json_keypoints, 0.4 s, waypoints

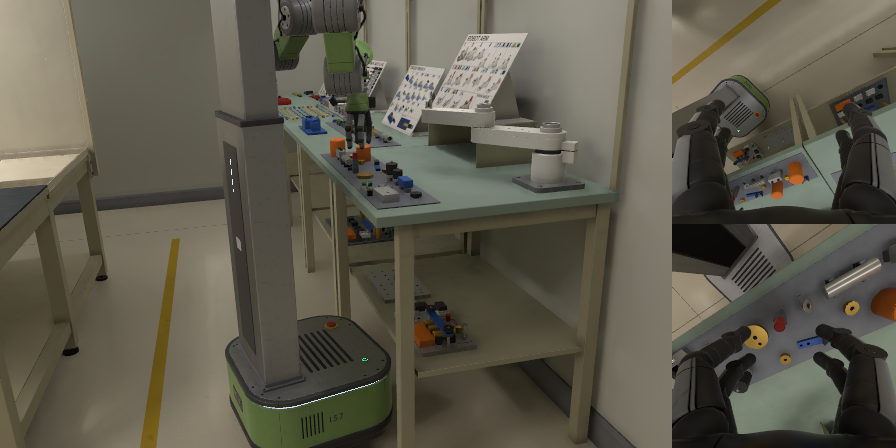R 241 64 881, 0 0 -100, 64 77 0, 72, tips 19 -44 147, 18 44 147, -18 44 146, -18 -43 146. L 20 540 989, 0 0 -100, 68 73 0, 126, tips 18 74 147, 18 -74 147, -18 -74 147, -18 74 147. Base. Camera -547 -1557 1196, 38 88 -30, 91 -41 -4
{"right": {"points": [241.1, 64.1, 1000.8, 211.3, 28.7, 881.0, 270.3, 99.1, 880.7], "thumb": [18.5, -44.2, 146.6], "index": [18.4, 43.6, 146.7], "middle": [-18.4, 44.0, 146.4], "ring": [-18.4, -43.5, 146.5]}, "left": {"points": [19.6, 540.3, 1108.6, 70.1, 593.0, 988.6, -29.9, 486.5, 988.6], "thumb": [18.4, 74.0, 146.6], "index": [18.4, -74.1, 146.5], "middle": [-18.4, -74.1, 146.5], "ring": [-18.4, 74.0, 146.6]}, "base": [0.0, 0.0, 0.000]}

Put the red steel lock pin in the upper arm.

{"right": {"points": [242.8, 61.1, 996.7, 218.8, 33.0, 876.8, 265.9, 89.1, 876.6], "thumb": [18.5, -33.0, 146.6], "index": [18.4, 32.9, 146.7], "middle": [-18.4, 32.9, 146.4], "ring": [-18.4, -32.3, 146.5]}, "left": {"points": [21.0, 539.2, 1109.1, 71.4, 592.1, 989.1, -28.7, 485.6, 989.1]}}
